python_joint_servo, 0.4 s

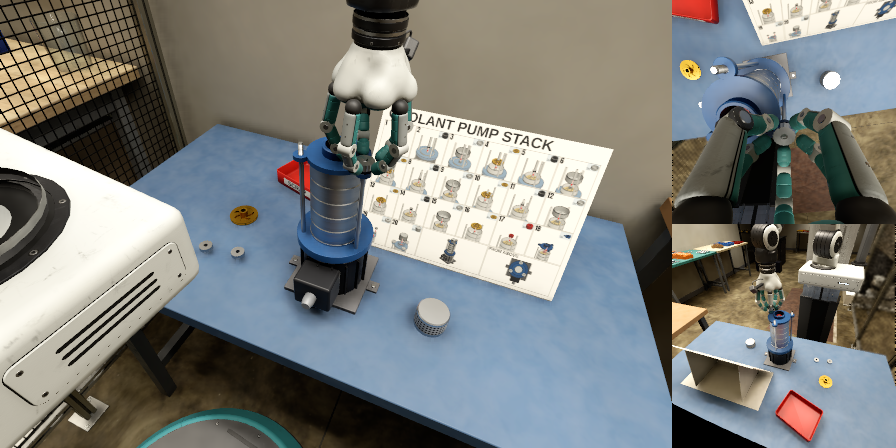R joints 21 12 128 1 40 126, 437 -141 314, 0 0 -100, -84 -54 -1, 32, tips 0 -24 146, 23 -7 146, 14 20 146, -14 20 147, -23 -8 146. Torso joints 804. Base. Camera 34 -304 584, 66 33 -68, 48 -88 3
arm.servo_j([0.365, 0.206, 2.233, 0.010, 0.700, 2.203])
arm.gripper.move(0.032)
arm.move_thumb(0.000, -0.024, 0.146)
arm.move_index(0.023, -0.007, 0.146)
arm.move_middle(0.014, 0.020, 0.146)
arm.move_ring(-0.014, 0.020, 0.147)
arm.move_little(-0.023, -0.008, 0.146)
torso.move(0.804)
base.move(0.000, 0.000, 0.000)

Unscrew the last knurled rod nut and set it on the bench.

arm.servo_j([0.366, 0.216, 2.232, 0.013, 0.699, 2.847])
arm.move_thumb(0.000, -0.023, 0.146)
arm.move_middle(0.014, 0.019, 0.146)
arm.move_ring(-0.015, 0.019, 0.147)
